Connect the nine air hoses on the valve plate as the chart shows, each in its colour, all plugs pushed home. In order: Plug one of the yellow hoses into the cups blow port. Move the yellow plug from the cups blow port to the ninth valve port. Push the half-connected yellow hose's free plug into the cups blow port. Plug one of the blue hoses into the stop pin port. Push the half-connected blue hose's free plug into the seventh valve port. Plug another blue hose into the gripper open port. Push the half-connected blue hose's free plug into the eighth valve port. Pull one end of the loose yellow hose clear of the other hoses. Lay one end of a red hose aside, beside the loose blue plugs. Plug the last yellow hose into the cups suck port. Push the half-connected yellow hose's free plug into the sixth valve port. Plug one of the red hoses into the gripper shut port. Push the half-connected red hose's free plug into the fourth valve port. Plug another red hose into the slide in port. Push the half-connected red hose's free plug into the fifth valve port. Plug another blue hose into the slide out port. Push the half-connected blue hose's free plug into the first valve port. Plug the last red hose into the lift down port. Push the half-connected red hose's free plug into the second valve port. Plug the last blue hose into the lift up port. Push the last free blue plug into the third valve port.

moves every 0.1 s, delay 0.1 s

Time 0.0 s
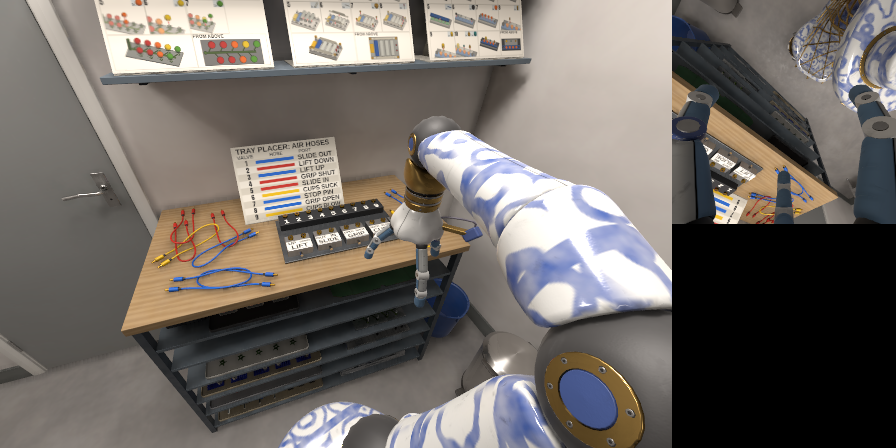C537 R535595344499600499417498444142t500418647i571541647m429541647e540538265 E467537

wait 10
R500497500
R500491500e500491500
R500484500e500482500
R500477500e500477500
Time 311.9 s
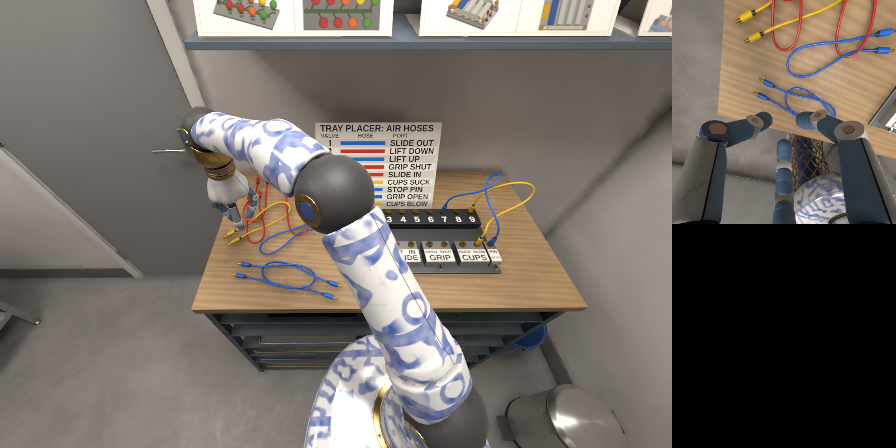C550 R441627366502600501598498480031t500477647i520512646m480512647e500555310 E500550

hold
hold
hold
hold
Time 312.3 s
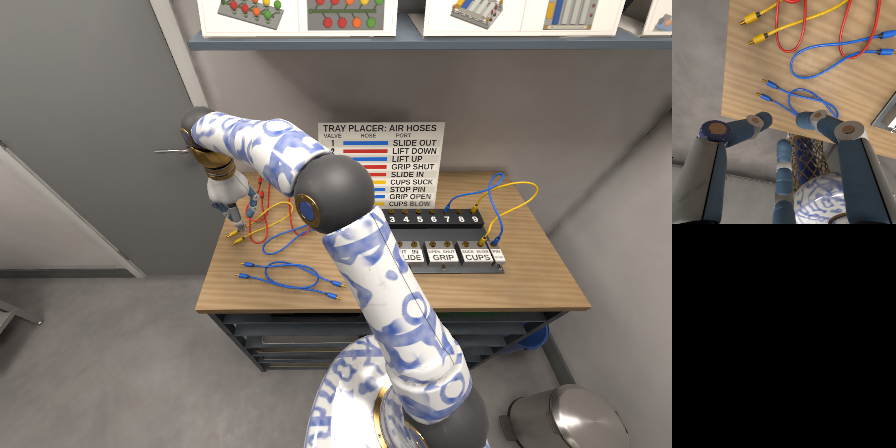C550 R441627366502600501598498480031t500477647i520512646m480512647e499555310 E500550

hold
hold
R499521495
R497541490500500501500
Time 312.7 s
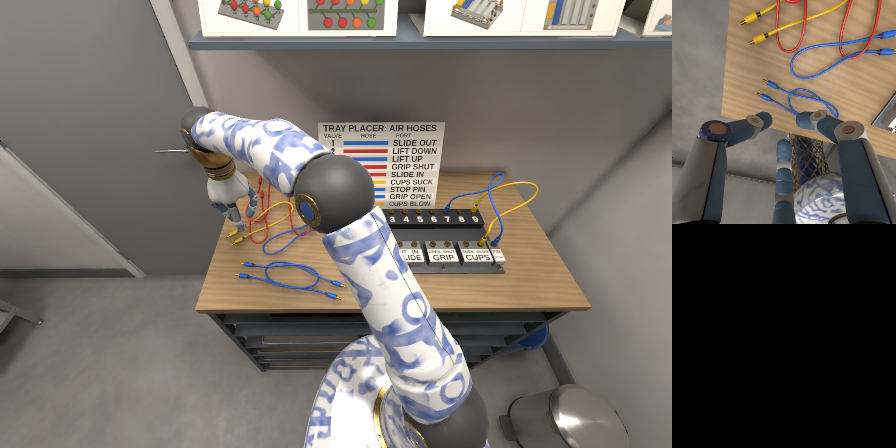C550 R440630366502600501598498480031t500477647i520512646m480512647e499555310 E500550

R495550488500500502500
R494549488
R493549486500500502500
R493547485
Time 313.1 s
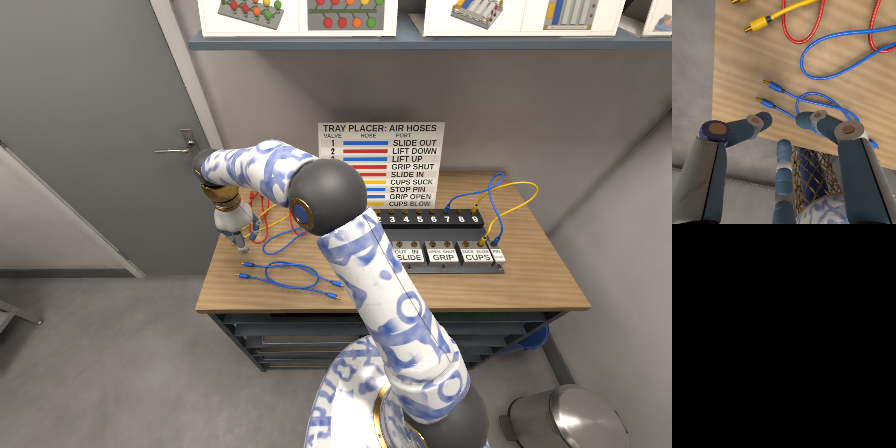C550 R438651360500600500598500480031t500477647i520512646m480512647e496558311 E500550

R495538487501501502500
R497528491
R498514495
hold
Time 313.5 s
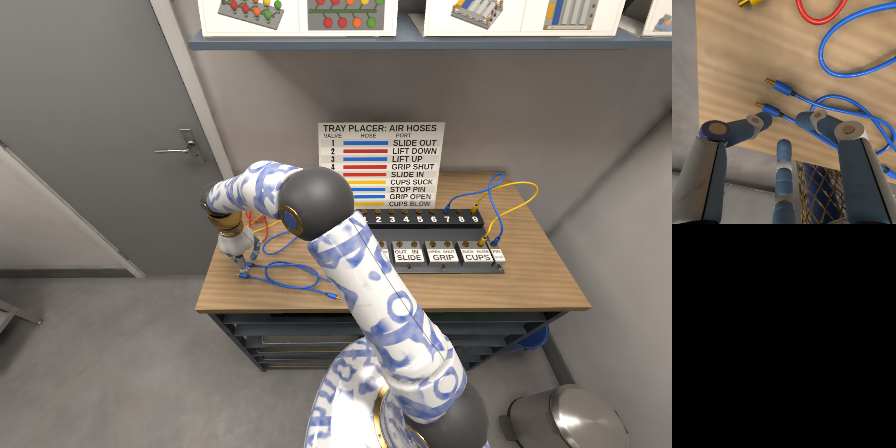C550 R436664356498600501598502479031t500477647i520512646m480512647e493561312 E500550

hold
R501500500
Rt500488500i495497500m505497500
Rt500479500
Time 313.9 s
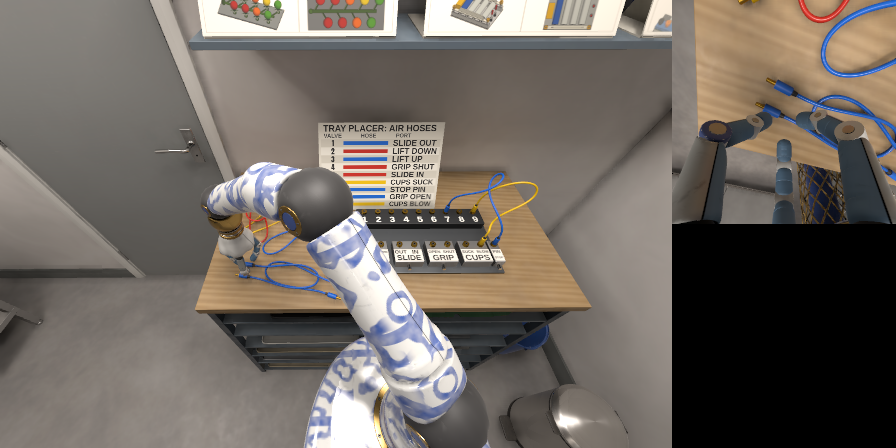C550 R436664356498600501598502479031t500475647i520511646m480512647e493561312 E500550

Rt500478500i495497500
Rt500484500
hold
hold
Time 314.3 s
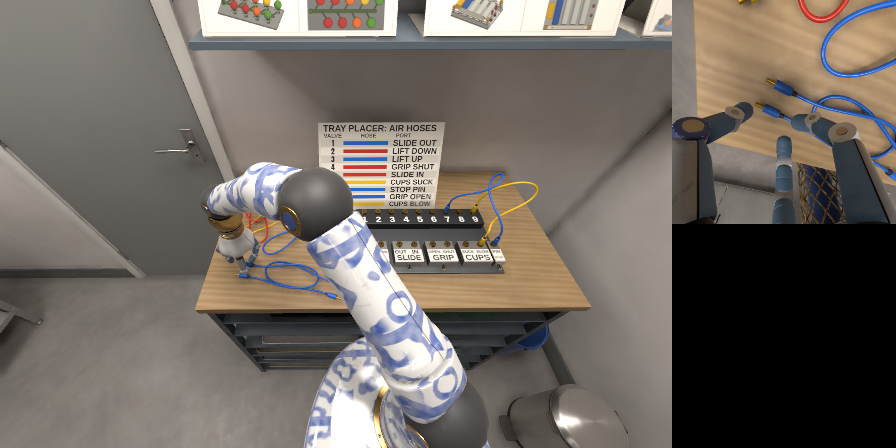C550 R436664356498600501598502479039t500452647i515509646m485509647e493561312 E500550

hold
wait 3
R505506509500498500500
R509513517500496500500
R509520517500496500500
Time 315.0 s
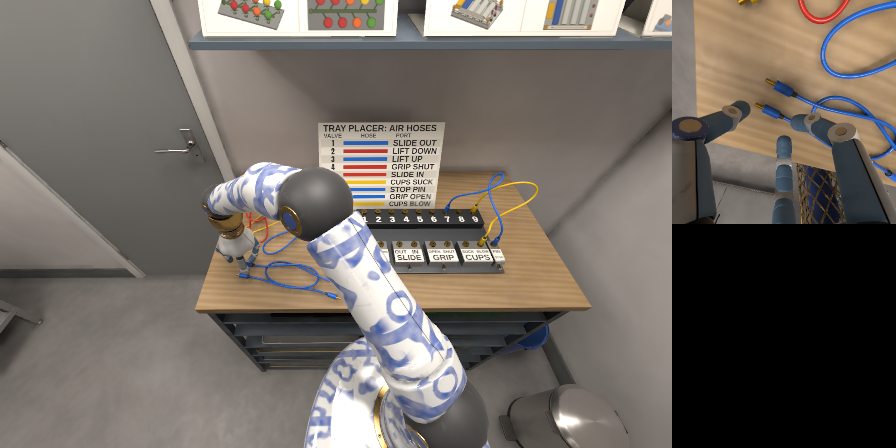C550 R437666359498600501598502481040t500451647i515509646m485509647e494563315 E500550

R507522511e502513513
R504515504
R502506501
hold
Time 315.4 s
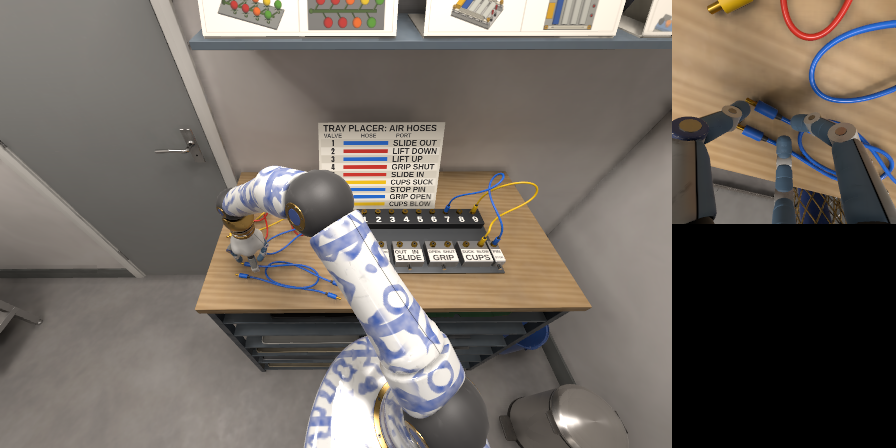C550 R440673362498600501599502484040t500451647i515509646m485509647e494567318 E500550

hold
hold
R500500500
R499505501
R498510501
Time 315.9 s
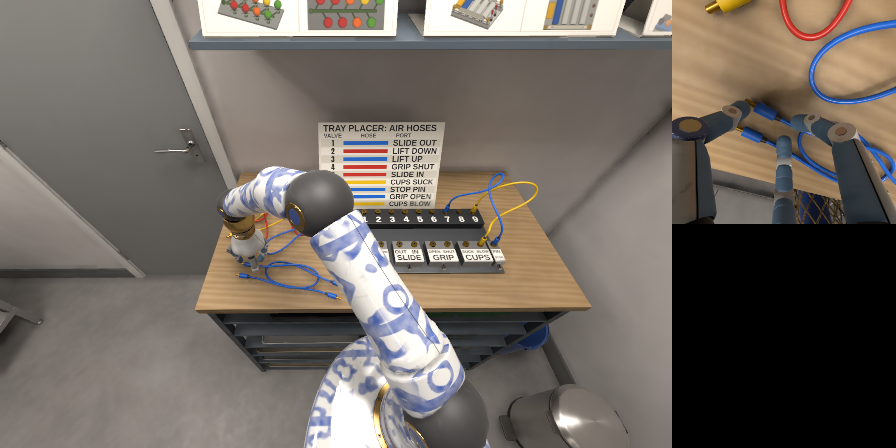C550 R439674363498600501599502484040t500451647i515509646m485509647e494567318 E500550

R498510501
R500507500500499501500
Rt500501499
R501501500500500500500
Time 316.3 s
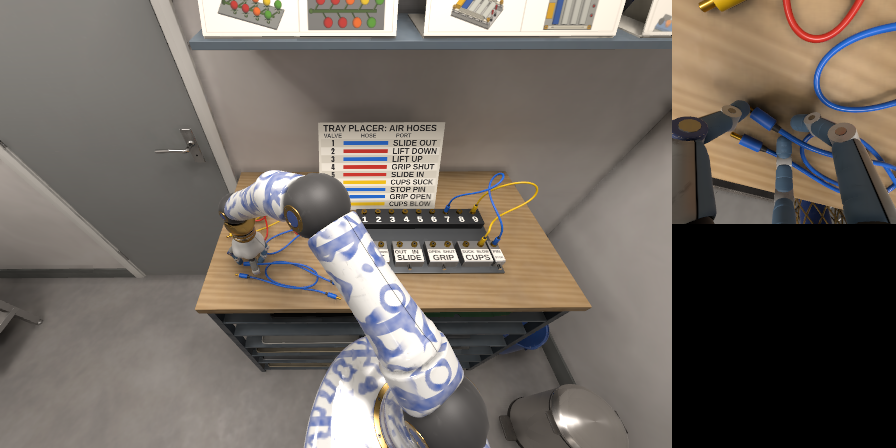C550 R439677363497600501599503485041t500450647i515509646m485509647e493569319 E500550

Rt500503498
Rt500503499
Rt500503500
R500500500t500502501
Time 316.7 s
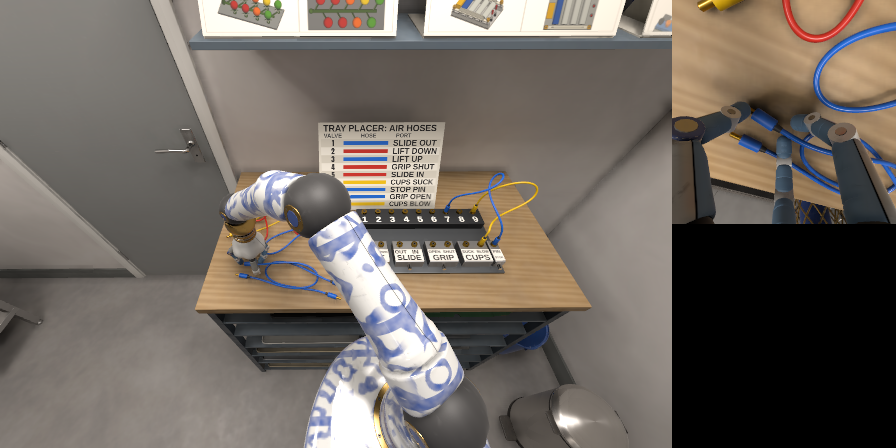C550 R439677363497600501599503484039t500452645i515509646m485509647e493569319 E500550

Rt500501502
Rt500501502
Rt500500502i497498500m503498500
Rt500499501
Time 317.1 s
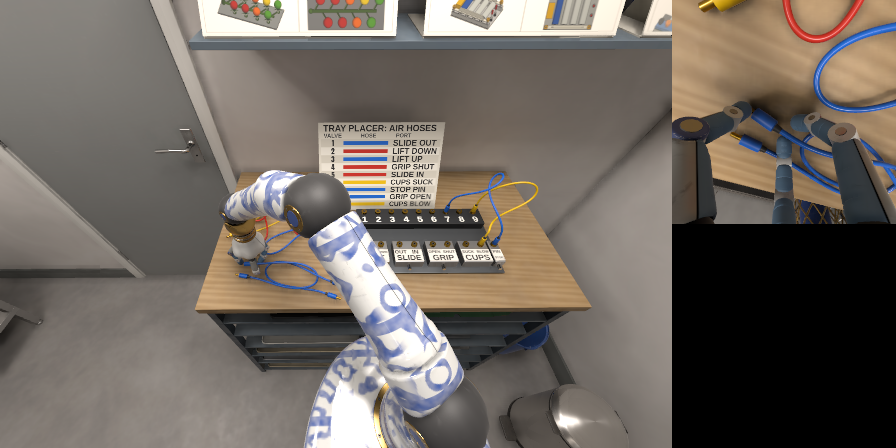C550 R439677363497600501599503484038t500453648i514508646m485509647e493569319 E500550

Rt500498500
Rt500497499i497498500m503498500
Rt500497498i497498500m503498500
Rt500497498i497498500m503498500
Rt500498498i497498500m503498500
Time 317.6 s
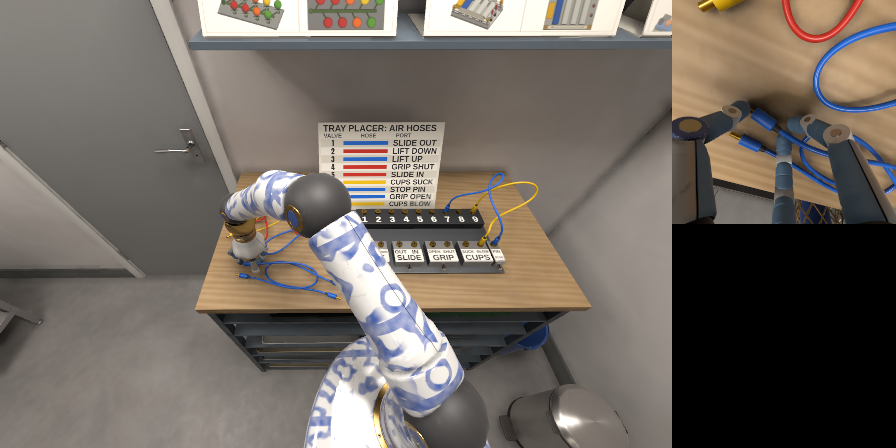C550 R439677363497600501599503484034t500450646i510506647m489506647e493569319 E500550

Rt500500499i497498500m504498500
Rt500502500
Rt500504502i498499500
Rm503498498
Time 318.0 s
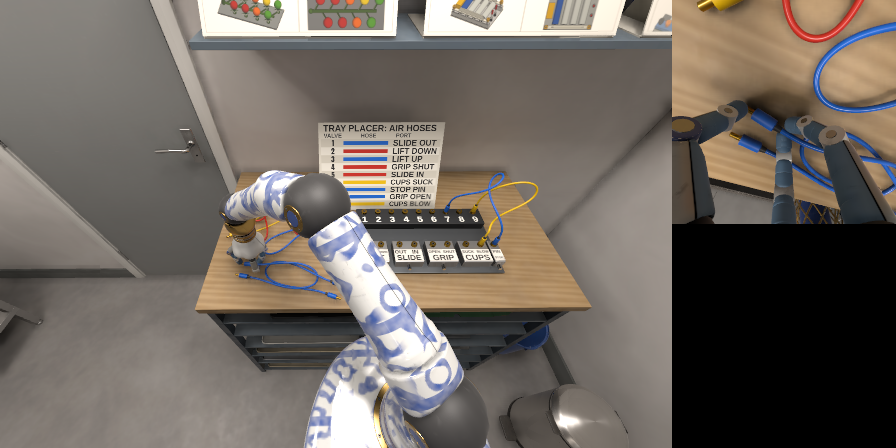C550 R439677363498600501599503484031t500450645i509504647m491505648e493569319 E500550

Rt500503502
Rt500504502m502499499
hold
Rt500504500
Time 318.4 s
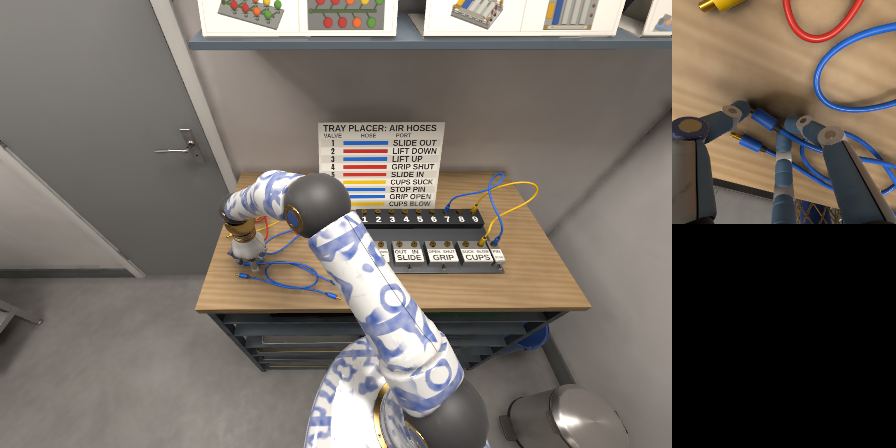C550 R439677363497600501599503484029t500452648i509504647m492504647e493569319 E500550

Rt500502498
R500500500500498502500t500499497
R502499499500494509500t500497497
R503498499501491515500t500496497
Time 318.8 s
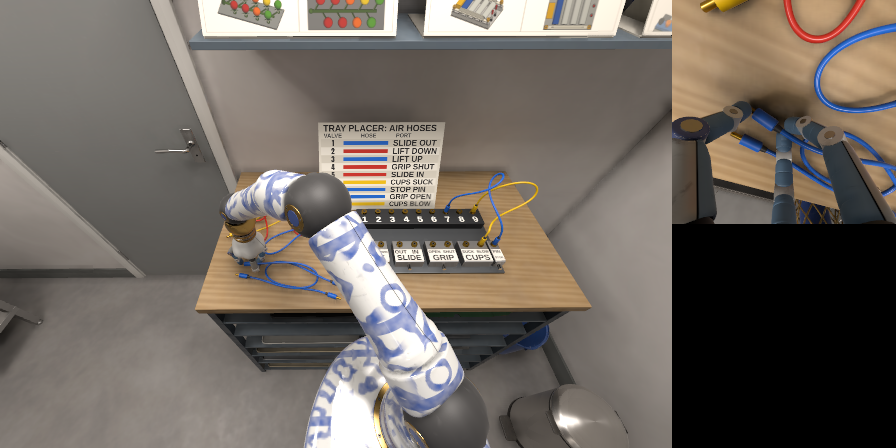C550 R439677363495600501599506486028t500452646i508504647m492504647e496568320 E500550

R504498500501491519500t500499500
R503498500501494520500t500501501
R504499500501497521500t500502502
R504500500501499522500
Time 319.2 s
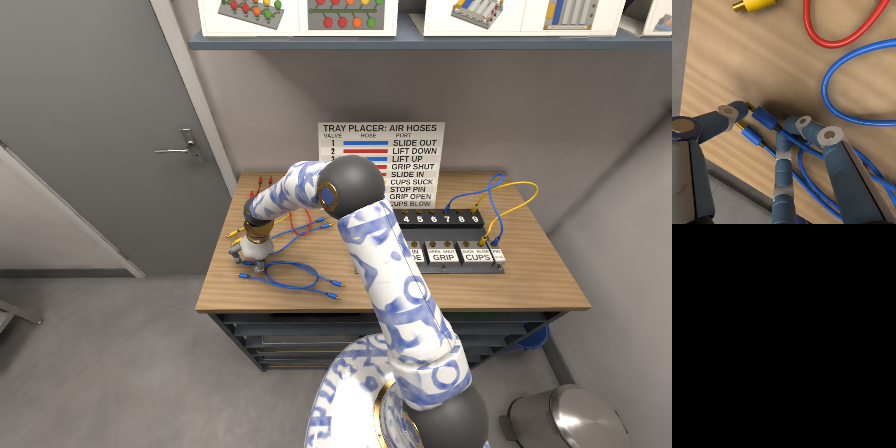C550 R439676363469595501595531497029t500450645i508504647m492504647e511564326 E500550

R505500500501500522500
R504501500501500522500
R504501500500500522500
R504500500500500523500
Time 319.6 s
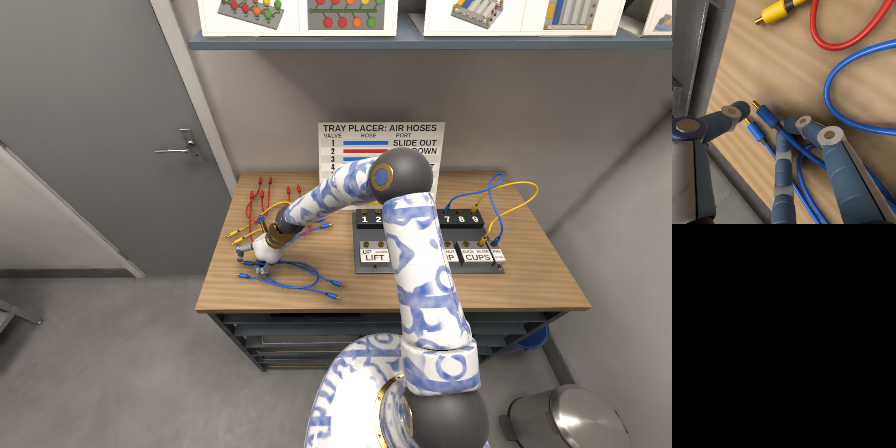C550 R440677363442581503581558499028t500451646i508504647m492504647e534573336 E500550

R504500500500500523500
R503499501501500520500
R502499502501501512500
hold
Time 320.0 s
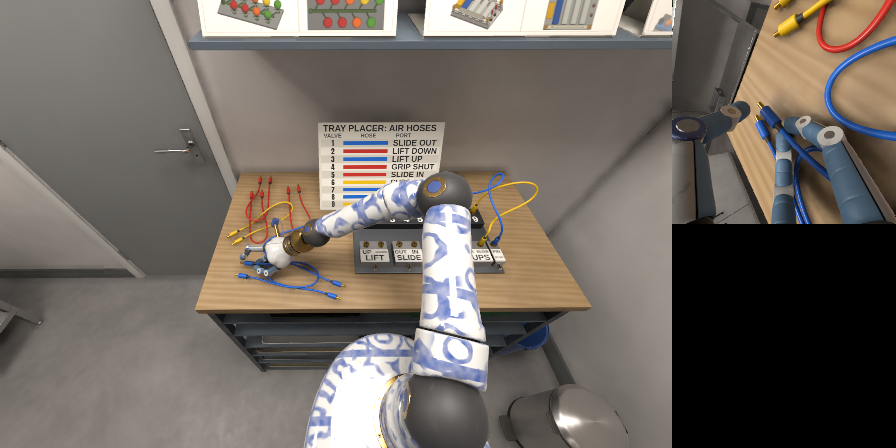C550 R441676363422562504562578499028t500451646i508504647m492504647e554592342 E500550

hold
hold
R500500500
hold
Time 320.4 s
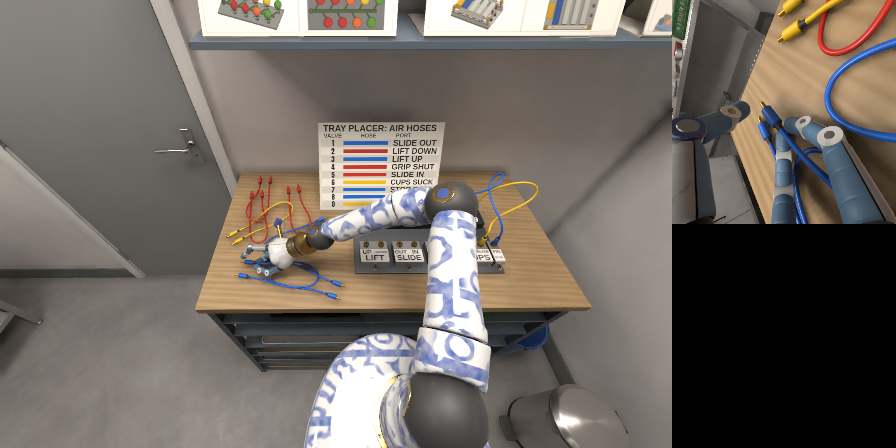C550 R441676363421561504561580499028t500451646i508504647m493504647e555593342 E500550

Rt500510500
Rt500504503
Rt500504503
Rt500504503
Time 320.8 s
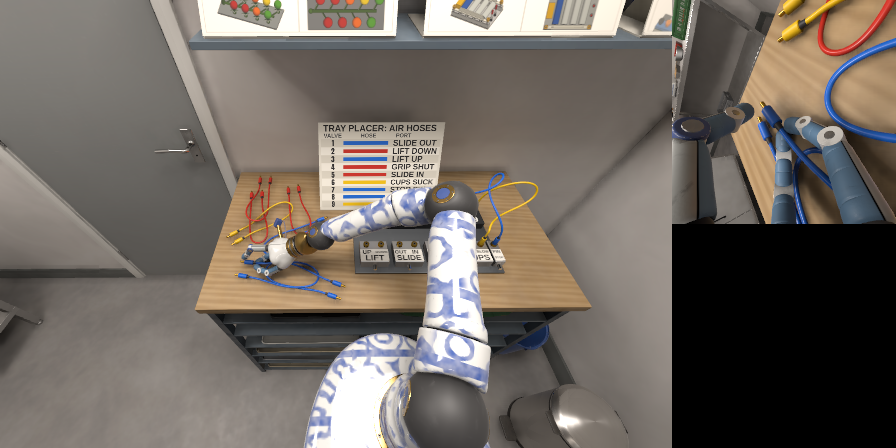C550 R441676363421561504561580499024t500457648i508504647m493504647e555593342 E500550

Rt500505502
Rt500507501
Rt500508501
Rt500510500
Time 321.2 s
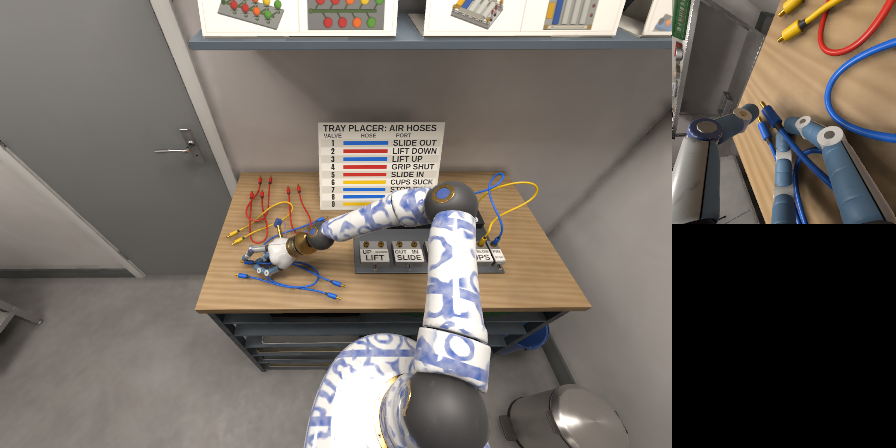C550 R441676363421561504561580499021t500462650i508504647m493504647e555593342 E500550

Rt500510500
Rt500511499
Rt500511498
Rt500511498i499500499
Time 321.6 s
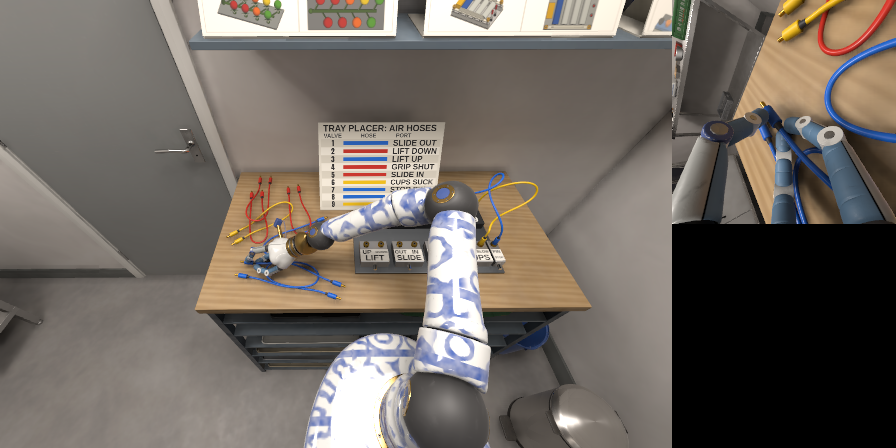C550 R441676363421561504561580499012t500475650i508504647m493504647e555593342 E500550

Rt500511497i498500498
Rt500511497i497499498m501500499
Rt500511497i497498498
Rt500511497i496497498m502498498
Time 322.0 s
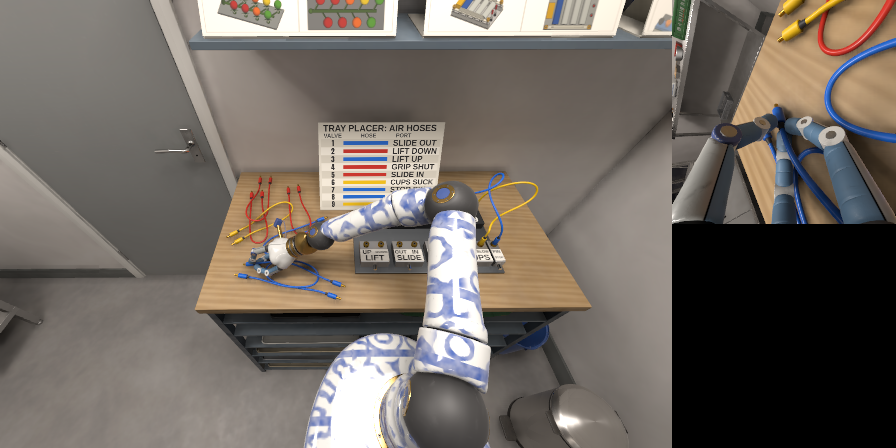C550 R441676363421561504561580499006t500486648i507506647m492505647e555593342 E500550

Rt500511496i496495497m504496497
Rt500512495i495493497m505494496
hold
hold
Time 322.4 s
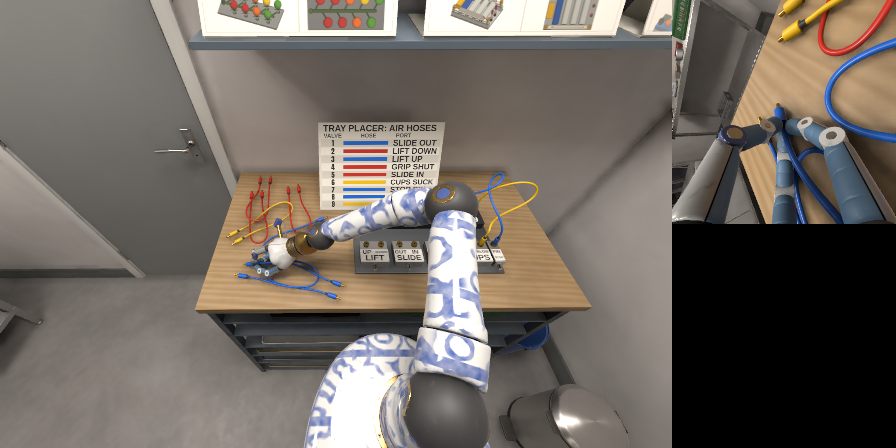C550 R441676363420560504560580499004t500490647i507506647m492506647e555593342 E500550

R498491500499499492500t500501498i500496499m502497499
R497481500499499483500i500494499m503495499
R495476500499500479500t500501497i499492498m504493498
R495477500499500479500t500504496i498491497m504493498e444440469
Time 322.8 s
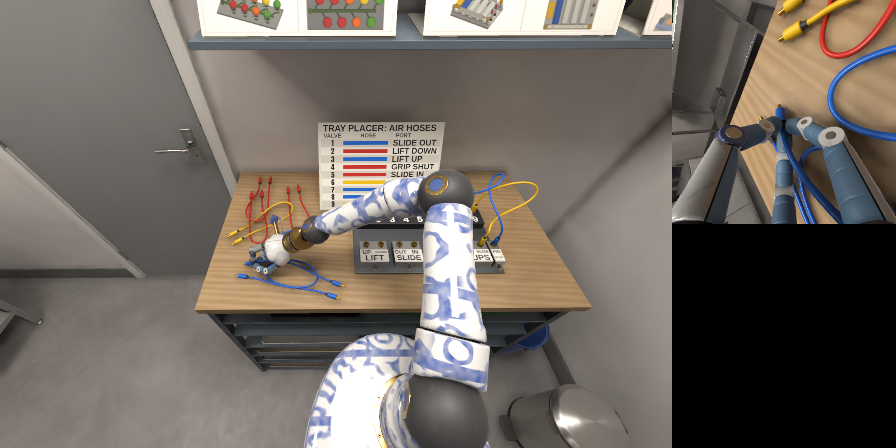C550 R440672363430571503571570499005t500487647i508505647m492505647e541574337 E500550

R494477501500500479500t500508496i496492497m505494497e445453467
R492478501500500479500t500512495i495494496m506495496
R491477501500500479500
R493479500500500480500
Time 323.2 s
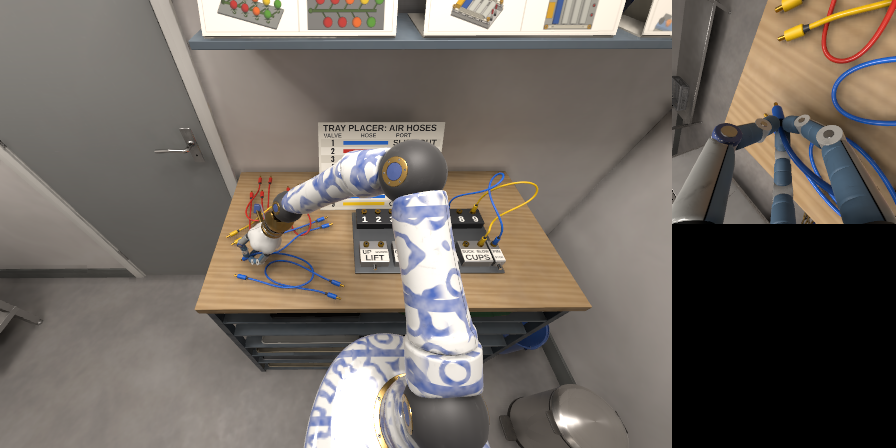C550 R438663363453588502588547498004t500487647i509502647m492503647e520559324 E500550

R496485500500501486500
hold
hold
hold
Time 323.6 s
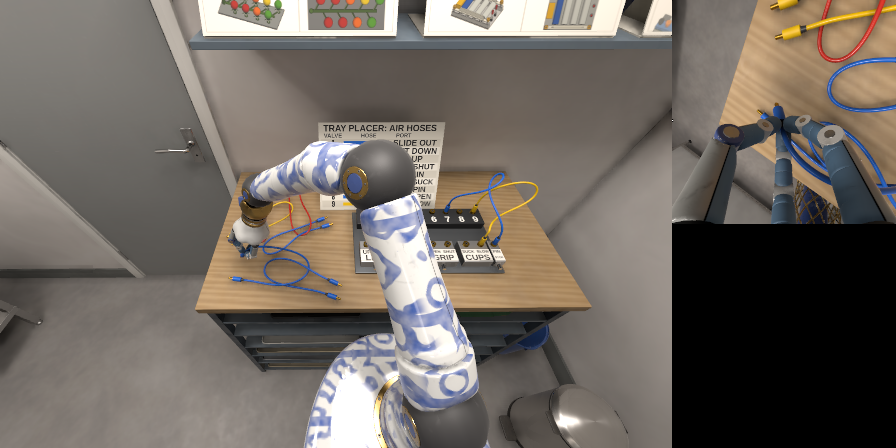C550 R437659363467595502595533497004t500488647i509503647m492504647e513557320 E500550

hold
hold
hold
hold
